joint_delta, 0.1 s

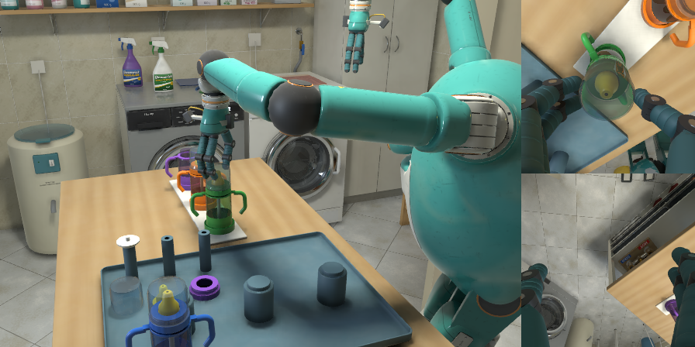R joints 0 136 38 107 138 -92 -51, 335 -284 338, 0 0 -100, 0 100 0, 126, tips 0 -75 146, 12 74 147, -12 74 147. L joints 99 58 -72 79 -83 95 -53, 552 219 163, 0 0 -100, -11 -99 0, 52, tips 0 35 145, 12 -35 146, -12 -34 146. Torso joints 469. Base. Camera 87 1192 580, 32 -87 -37, -94 -35 0

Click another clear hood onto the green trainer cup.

R499502501497501500499500 L491497497501495491499485t500477494i500517496m500517496 B500500500
